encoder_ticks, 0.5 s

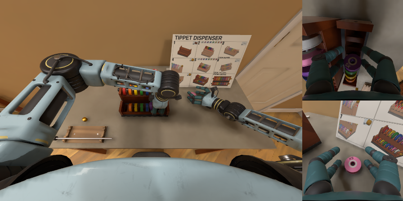R joints -6 79 -31 114 -129 -6 -79, 490 -263 37, 76 53 -37, 57 -82 -2, 58, tips 19 -37 131, 19 37 131, -19 37 131, -19 -37 132. L joints 87 8 -97 105 77 -94 102, 376 -25 75, 17 15 -97, -98 -6 -18, 39, tips 19 28 131, 19 -28 131, -19 -28 132, -19 28 132. Torso joints 704. Base. Head 0 58. Camera 122 -2 539, 53 0 -85, 0 -100 0
1978,2948,1696,3345,581,1978,1153,58,19,-37,131,19,37,131,-19,37,131,-19,-37,132,3042,2138,945,3238,2921,982,3205,39,19,28,131,19,-28,131,-19,-28,132,-19,28,132,704,0,0,2048,2049,2709

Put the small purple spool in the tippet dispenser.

1978,2948,1696,3345,581,1978,1153,58,19,-37,131,19,37,131,-19,37,132,-19,-37,132,3032,2141,936,3240,2908,994,3210,40,19,28,131,19,-28,131,-19,-21,130,-19,22,130,704,0,0,2048,2049,2709
